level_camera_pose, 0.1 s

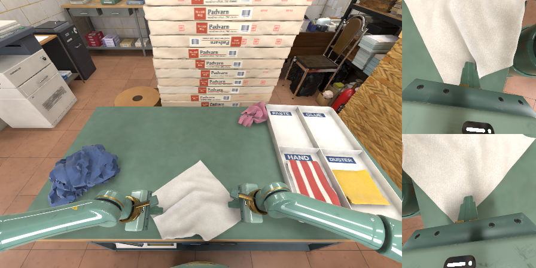R 114 617 210, -43 87 24, 0 -27 96, 0. L -151 617 189, 42 88 24, 0 27 -96, 0. Base. Head 0 48. Camera 1455, 0 74 67, 100 0 0
R528654302457587524500473596000 L462654297542588524500527404000 B500500500 E500500

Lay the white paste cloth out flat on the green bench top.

R529655298457587523500474597000 L463654293542588524500526404000
